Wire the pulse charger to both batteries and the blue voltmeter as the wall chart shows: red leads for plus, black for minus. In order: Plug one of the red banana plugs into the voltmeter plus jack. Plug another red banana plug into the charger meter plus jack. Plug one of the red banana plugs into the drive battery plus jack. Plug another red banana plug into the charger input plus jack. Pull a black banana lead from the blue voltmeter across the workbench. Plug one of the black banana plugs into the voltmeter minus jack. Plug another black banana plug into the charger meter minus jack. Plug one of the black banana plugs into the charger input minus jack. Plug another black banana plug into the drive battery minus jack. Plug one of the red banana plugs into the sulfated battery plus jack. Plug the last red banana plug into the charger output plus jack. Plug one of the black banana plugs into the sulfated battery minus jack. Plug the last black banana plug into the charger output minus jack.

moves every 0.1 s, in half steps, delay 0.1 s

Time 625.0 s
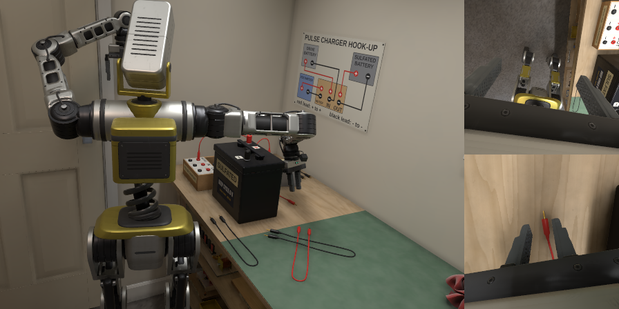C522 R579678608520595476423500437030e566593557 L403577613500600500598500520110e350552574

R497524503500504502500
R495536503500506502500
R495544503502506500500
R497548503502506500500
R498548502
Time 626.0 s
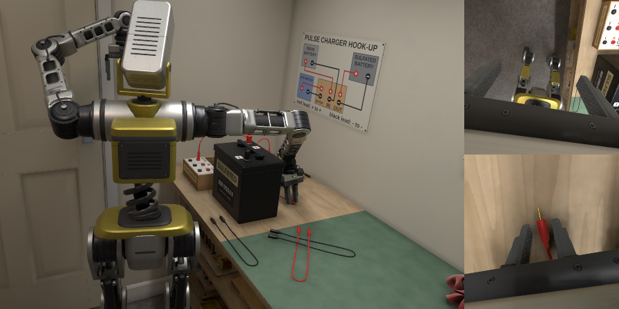C522 R578694609518595475419500441030e563595567 L403577613500600500598500520110e350552574

R500500500500500500470
hold
hold
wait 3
R500476498
R503448497
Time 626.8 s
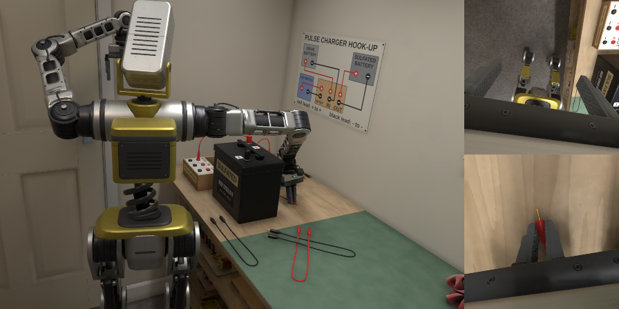C522 R578694609518595475419500441011e563595567 L403577613500600500598500520110e350552574

R502426498
R502416500500502500500
R505414507505510503500
R505418515513518507500
R506422530517524508500
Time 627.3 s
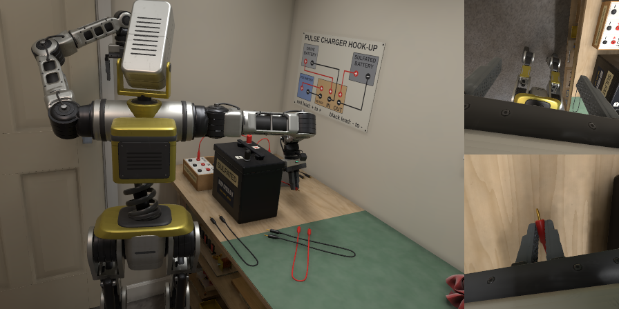C522 R579675609517596477418500443011e566593556 L403577613500600500598500520110e350552574

R509424543519526508500
R508426555519526508500
R504430562519526508500
R497434567521526509500
R493438566519526506500
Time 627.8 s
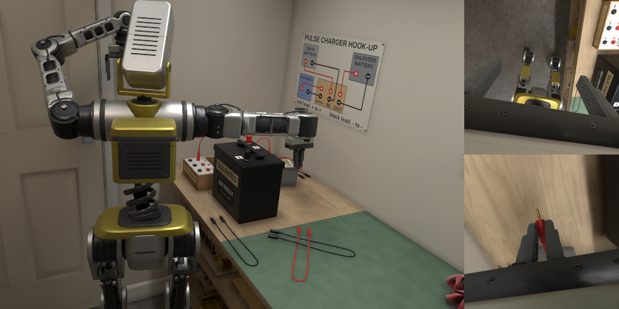C522 R580654621505599491407501464011e566592555 L403577613500600500598500520110e350552574

R486446562515526505500
R476454560511528505500
R464458561506528501500
R451456563502528500500
R440458566500530500500e476478562 Le500500500
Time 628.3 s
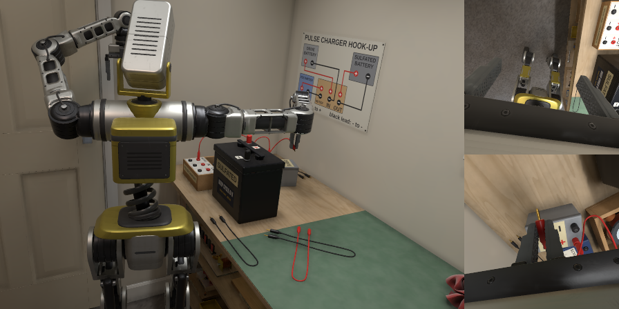C522 R574639640499600503400500492011e563589569 L403577613500600500598500520110e350552574

R433462569500530500500
R427464570502530498500
R424472565500528498500
R426480555500528500500
R426488545502528500500
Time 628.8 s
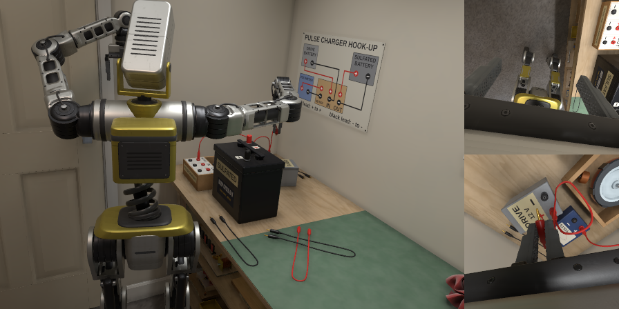C522 R557630656501600503401500517011e555584583 L403577613500600500598500520110e350552574

R428494535511526496500
R426498528520522492500
R421500521525518489500
R413500515525518489500
R406502507525518489500e495492505
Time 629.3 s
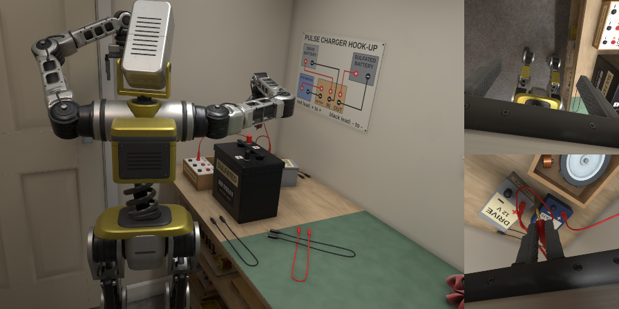C522 R534629666509598517408502540011e551583588 L403577613500600500598500520110e350552574

R408502500525518491500
R425502495520516492500
R448504494513510495500
R472502496507504497500
R492500498502502500500
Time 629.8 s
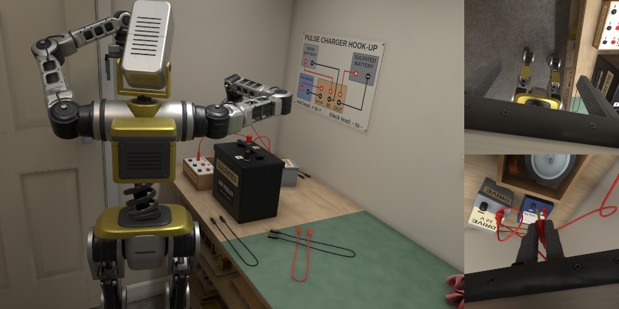C522 R516629665519593532414500551011e549582591 L403577613500600500598500520110e350552574

R500500500
hold
hold
hold
hold
R479504493505504495500
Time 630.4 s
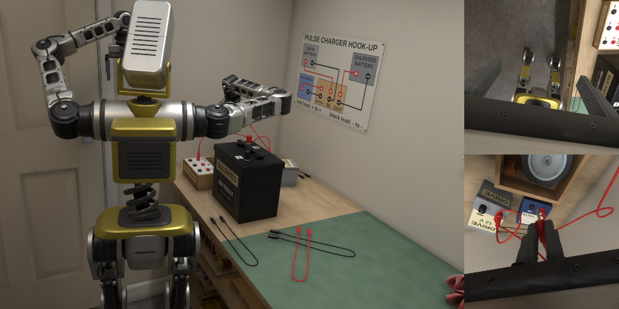C522 R514629665519593532415499552011e549582591 L403577613500600500598500520110e350552574

R458512488513508489500
R440518484520512484500
R431520480522514483500
R433524479523514481500
R439526480525514481500e444500547
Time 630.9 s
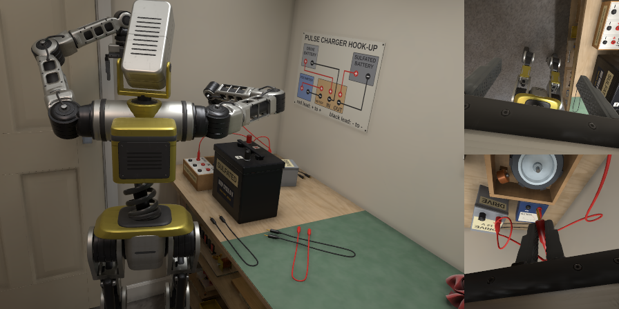C522 R501633661533584543420501560011e544583597 L403577613500600500598500520110e350552574

R447528482525516481500
R453530483525514479500
R461530483524512477500
R467530482522510476500e426512539
R471532483522510474500e418506537
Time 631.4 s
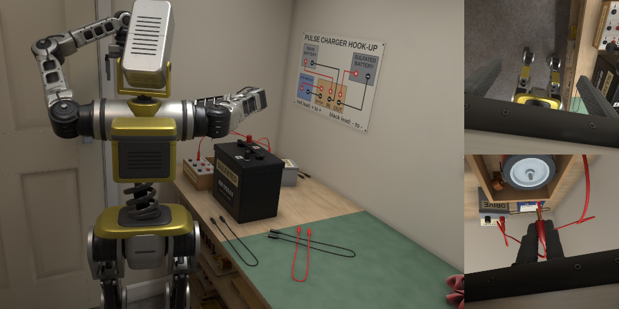C522 R489642656554564554429501570011e528585609 L403577613500600500598500520110e350551574

R473532486524510475500e410506533
R476538486524508475500e410518527
R480546487522508476500
R482554488519508480500
R484560488514506485500e435552506
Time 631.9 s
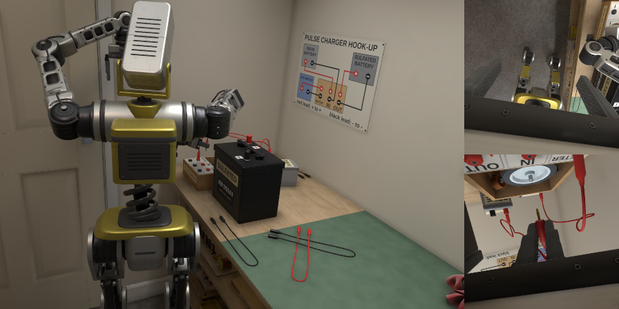C522 R482652653571538560435501576011e505590616 L403577613500600500598500520110e350552574

R490558491508504492500
R493546496
R497526497
hold
R500502500
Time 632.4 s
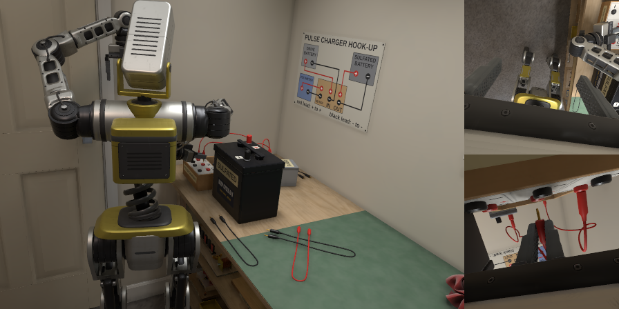C522 R480663651574530560437500578011e495601617 L403577613500600500598500520110e350552574

hold
hold
R499502504
R498506508
R499508506
R500508502
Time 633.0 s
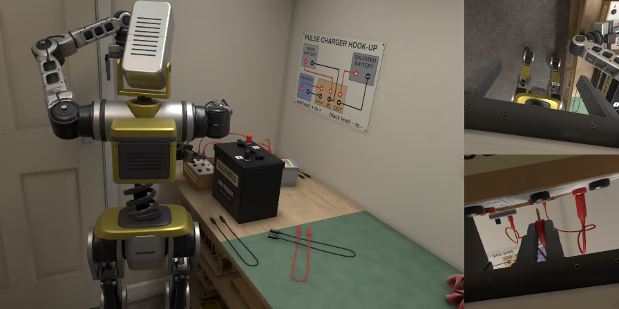C522 R480665652574531559437500578011e495601617 L403577613500600500598500520110e350552574

hold
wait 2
R500500498
R498500498
R498504498
R500508500
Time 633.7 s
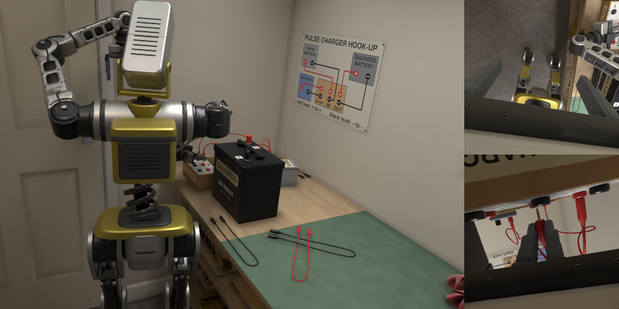C522 R480665652574531560437500578011e494602617 L403577613500600500598500520110e350552574

R500508500
hold
hold
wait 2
R498508500
R498514498
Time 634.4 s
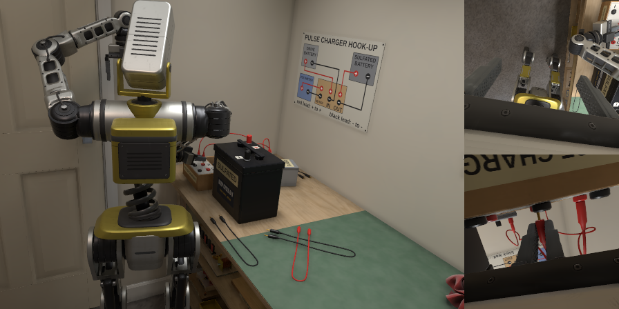C522 R480667652574530560437500578011e494603616 L403577613500600500598500520110e350552574

R498518498
R498518500
R498520500
R500524500
R500520500
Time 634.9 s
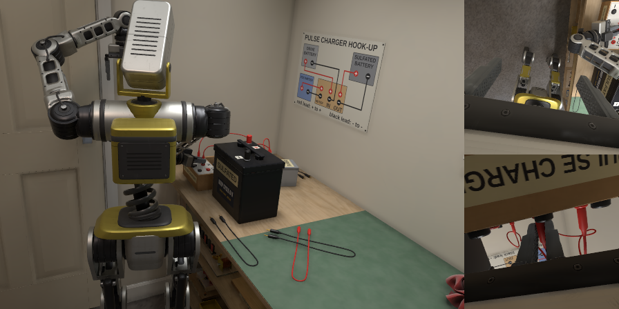C522 R480669652575529560438500578011e493605616 L403577613500600500598500520110e350552574

hold
hold
R500512500
R500508500
R500502500
R500498500
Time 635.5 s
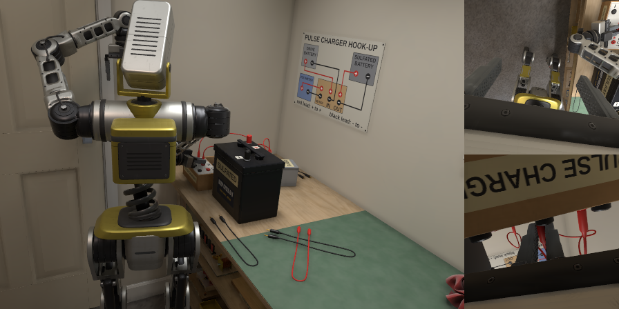C522 R480670652575529560438500578011e493606616 L403577613500600500598500520110e350552574

hold
R498496500
hold
hold
R498496500500500500521
hold
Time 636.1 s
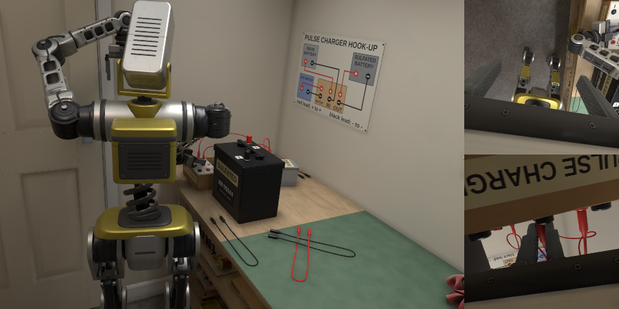C522 R480670652574531559437500578011e493605616 L403577613500600500598500520110e350552574

hold
hold
hold
hold
R479498485500500498513 L499500496
R459492472500500500500 L498500491e494490490
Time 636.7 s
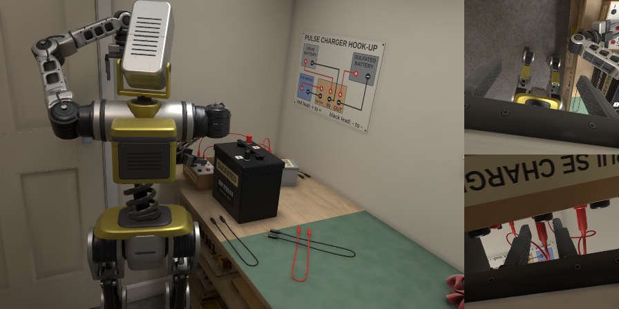C522 R480669652574531559437500578032e493605616 L403577613500600500598500520110e350552574

R461478473497498505500e479484501 L497500485
R475466482491498510500 L498498483e489486483
R492448492486498515500 L500500484
R506432499483496519500 L498500483e492488482
R513416507481496522500e567416501 L498498481e493490486
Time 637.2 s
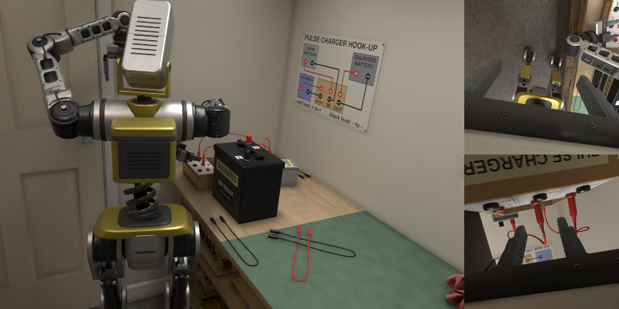C522 R472662647571539559436501577045e492599617 L403577609500600500598500520110e348549571

R515408507481496522500e563400492 L498498481e492486482
R519412508481496522500 L496500483
R523422509481496522500 L496500483e492486480
R526440510483496521500 L500500484
R530454511486498517500e561466473 L500498484e494488482
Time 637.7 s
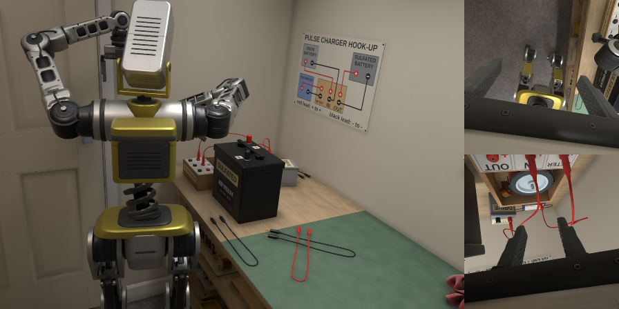C522 R477639649558563552433501574045e512578614 L402577605500600500598500520110e346546566

R539464517487498513500 L498500483
R550468522487498511500 L496500483
R564472525489500512500 L498500481
R574474527489500512500 L498498483
R579476530490498510500 L498500483
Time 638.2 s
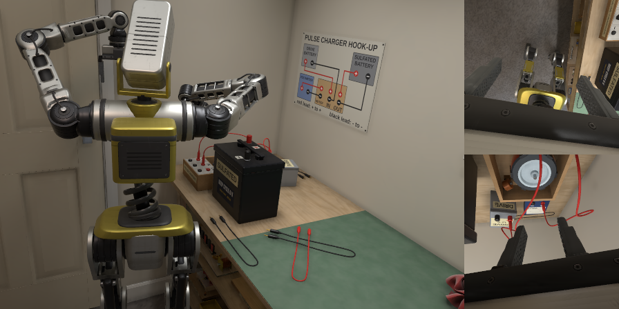C522 R489629654547576545431500572045e529572605 L401577600500600500598500520110e344544563

R585476532490498510500 L498500483
R589480531489498512500 L498500483
R589482531489498512500 L498500483
R584484529490498510500 L498500483
R580486526490498510500 L498500483
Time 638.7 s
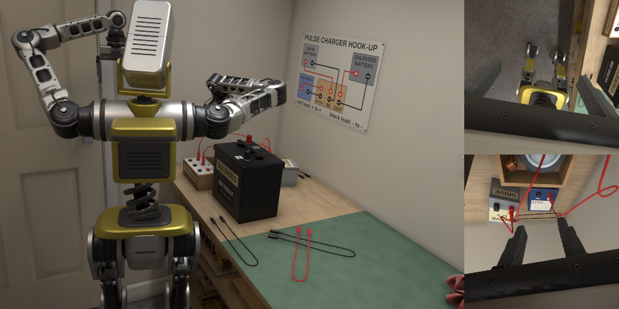C522 R512623662538585537430500571045e545575594 L401576595500600500598500520110e341544561

R573490521489498512500 L498500483
R568492515490498510500 L498500481
R563494510 L498498481
R560496505500500500500 L496498483
R559496501505500497500 L498498483e495494487
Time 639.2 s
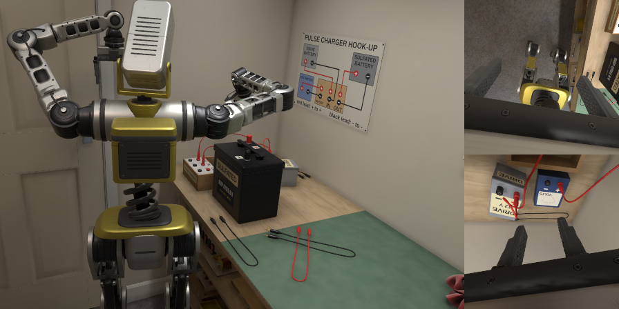C522 R531620667529591529428501570045e550577588 L400576590500600500598500520110e339544559

R561496495 L498500483
R564498490503500497500 L498500481
R565498484503500497500 L496500483
R568498479503500497500 L496500483
R570496473503500497500 L498500483
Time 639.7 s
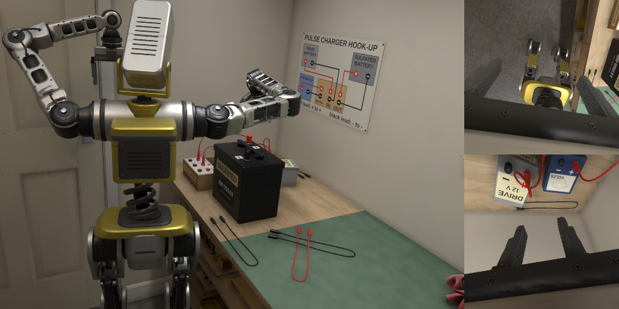C522 R548620665531589532428500570045e556581581 L399576586500600500598500520110e338544555

R569498468503500497500 L498500483
R570498464503498497500 L498500481
R571498459503498497500 L498498481
R572498455503500497500 L498498483
R573500449503500497500 L498500483
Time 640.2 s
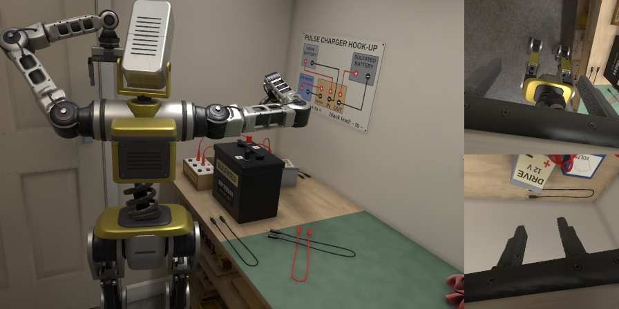C522 R567619656533588535428500569045e563587568 L399576581500600500598500520110e336544553

R574500445502500498500 L498500483
R573498441502500498500e511538441 L498500483
R574498437503500497500 L498500483
R573500432503500497500 L498500483
R572498428503500497500e500540445 L498500481
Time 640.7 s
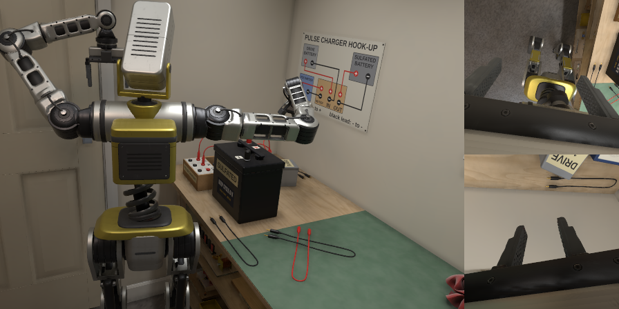C522 R587619641535586537427500569045e566596552 L398576576500600500598500520110e335544551

R571500424503500497500 L496500481
R569502423503500497500 L496500483
R568500417503500497500e491536449 L498500483
R564498416 L500498484
R550500431502500498500 L499498487
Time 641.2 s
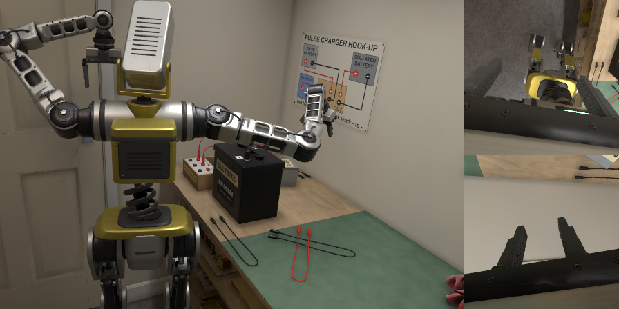C522 R608618618538583540427500568045e565608535 L397576571500600500598500520110e333544548

R533500452 L498500491
R517498477
hold
R500500500 L500500500
hold
